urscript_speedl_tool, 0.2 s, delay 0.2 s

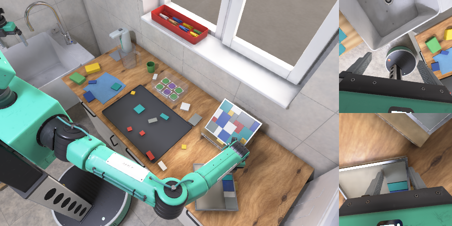R 281 1033 364, 0 100 0, 100 0 -1, 61. L -854 761 975, 0 100 0, 100 0 9, 110. Base. Camera 1065, 0 83 56, 100 0 0

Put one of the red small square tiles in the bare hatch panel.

speedl(in_tool([0.003, 0.000, -0.029, 0.00, 0.00, 0.00]), a=5) # right
rq_move(103) # right
speedl(in_tool([0.000, 0.000, 0.000, 0.00, 0.00, 0.00]), a=5) # left
rq_move(0) # left
set_base([0.000, 0.000, 0.00])
